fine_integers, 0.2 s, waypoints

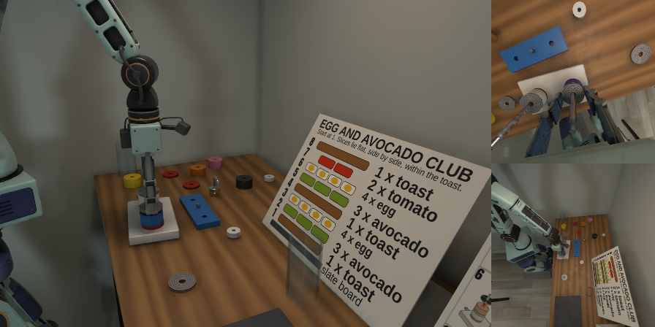R 298 -185 91, -1 1 -100, -49 -87 0, 50. Base. Camera -108 -864 452, 68 65 -34, 69 -73 1
29820,-18496,9065,-30366,7882,135,4962,0,0,0

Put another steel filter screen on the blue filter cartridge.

29806,-18478,8635,-30365,7883,109,3824,1,5,0
